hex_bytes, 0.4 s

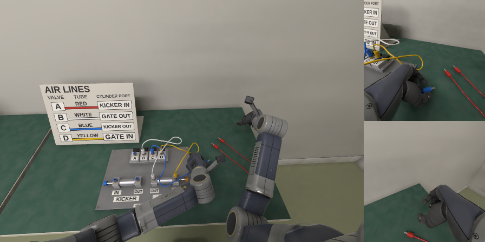R 272 544 502, -39 82 42, 73 0 68, 14, tips 15 26 124, 15 67 126, 6 44 74, -10 40 66, -21 39 59. L 105 669 364, 49 79 37, 60 0 -80, 13, tips 15 -27 124, 15 -67 125, 6 -43 74, -10 -40 66, -21 -39 59. Base. Camera 695, 0 74 68, 100 0 0

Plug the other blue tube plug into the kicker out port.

800800800800800800D9C8008008008008008008008008008008008008008008007C57FD858800800800DDA800800800800800800800800800800800800800800800800800800
